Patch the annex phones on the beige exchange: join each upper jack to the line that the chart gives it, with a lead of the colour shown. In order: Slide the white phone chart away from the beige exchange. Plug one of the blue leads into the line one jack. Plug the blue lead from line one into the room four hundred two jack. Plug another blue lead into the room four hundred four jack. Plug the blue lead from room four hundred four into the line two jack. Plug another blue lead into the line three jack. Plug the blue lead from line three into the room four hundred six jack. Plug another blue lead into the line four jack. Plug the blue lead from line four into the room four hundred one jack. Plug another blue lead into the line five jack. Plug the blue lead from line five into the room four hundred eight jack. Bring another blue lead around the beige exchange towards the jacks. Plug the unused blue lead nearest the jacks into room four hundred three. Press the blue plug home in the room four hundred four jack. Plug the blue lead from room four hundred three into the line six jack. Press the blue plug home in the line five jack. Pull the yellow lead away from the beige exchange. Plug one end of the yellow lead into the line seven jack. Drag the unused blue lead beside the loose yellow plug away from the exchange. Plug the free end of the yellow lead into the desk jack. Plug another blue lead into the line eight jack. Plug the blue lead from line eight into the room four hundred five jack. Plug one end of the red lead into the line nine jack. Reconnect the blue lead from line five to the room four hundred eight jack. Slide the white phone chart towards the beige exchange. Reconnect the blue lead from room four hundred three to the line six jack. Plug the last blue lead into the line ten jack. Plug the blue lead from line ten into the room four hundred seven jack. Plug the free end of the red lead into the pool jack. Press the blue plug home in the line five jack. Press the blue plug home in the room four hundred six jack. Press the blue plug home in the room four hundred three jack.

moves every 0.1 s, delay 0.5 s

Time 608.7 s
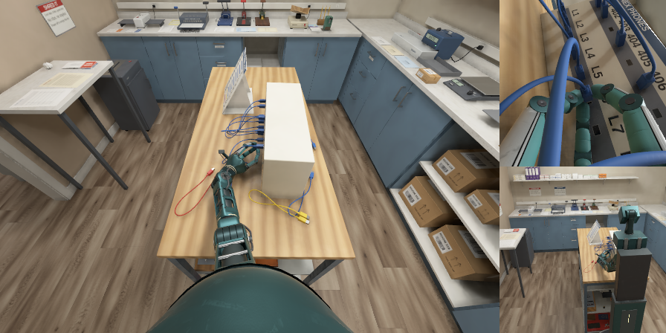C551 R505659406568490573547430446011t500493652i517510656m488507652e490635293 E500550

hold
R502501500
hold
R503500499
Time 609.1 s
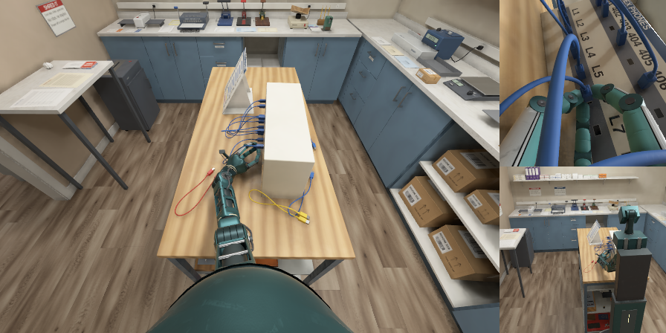C551 R506659406568490573547430446011t500493652i517510656m488507652e490635293 E500550

R503500499
R504501499
R505501500
hold
Rt500498500
Rt500497501
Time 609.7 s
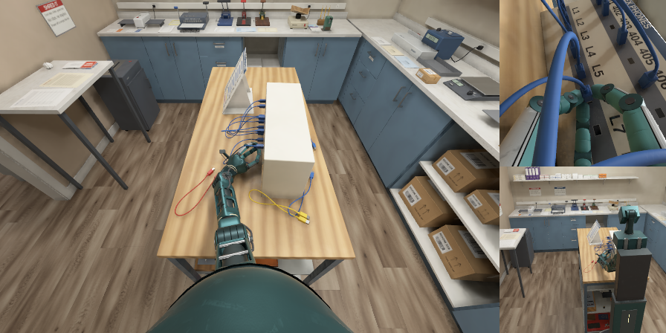C551 R507659406568490573547430447011t500493652i517510656m488507652e490635293 E500550

Rt500497501
Rt500501500
R502501499t500503499
Rt500506497
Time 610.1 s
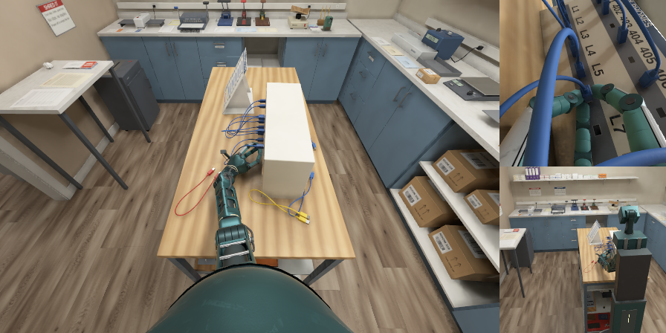C551 R508660406568490573547430447011t500493652i517510656m488507652e491635293 E500550

R500501499
R498500500
R498500500
hold
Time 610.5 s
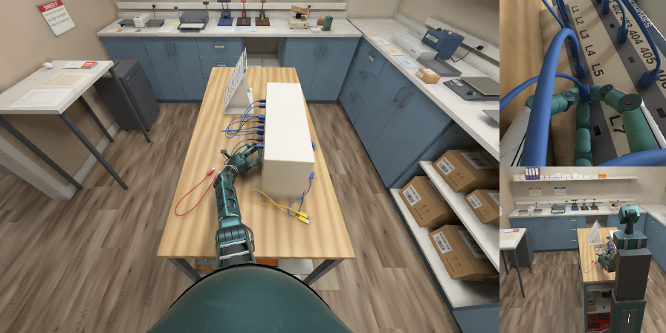C551 R508659406568490573547430447012t500489654i515509655m488507652e491635293 E500550

hold
Rt500503499i484491491
Rt500505499i483490490
Rt500507498
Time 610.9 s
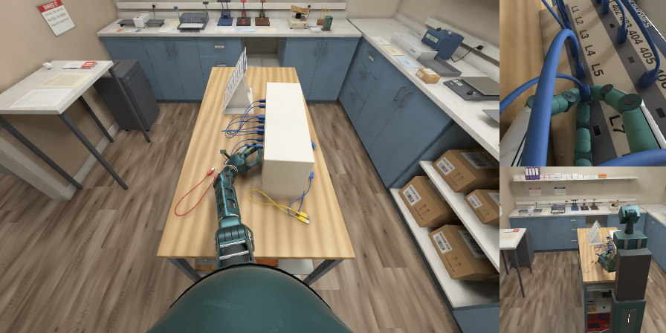C551 R507659406568490573547430446012t500490653i516509655m488507652e491635292 E500550

Rt500511496
Rt500514493
Rt500516491
Rt500518489
